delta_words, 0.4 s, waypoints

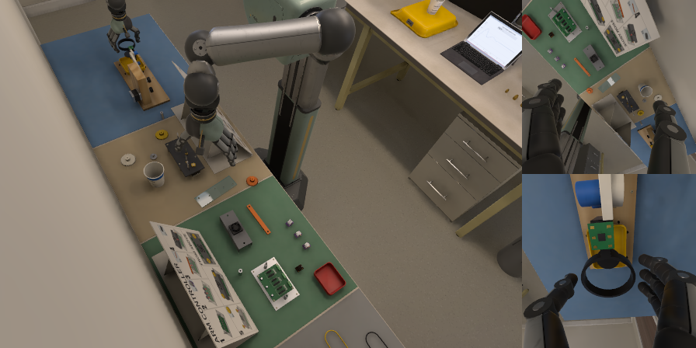R -537 1144 1412, -6 100 8, -84 0 -55, 91, tips 0 -56 145, 23 50 147, 0 53 147, -23 51 147. L -82 796 568, 0 100 0, -99 0 11, 126, tips 0 76 145, 23 -74 147, 0 -74 147, -23 -74 147. Base. Camera 2160, 7 84 53, 100 -8 0

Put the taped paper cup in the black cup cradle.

R left 1 up 9 near 1 close 2t500502500i500502500r500502499 L right 0 B500500500
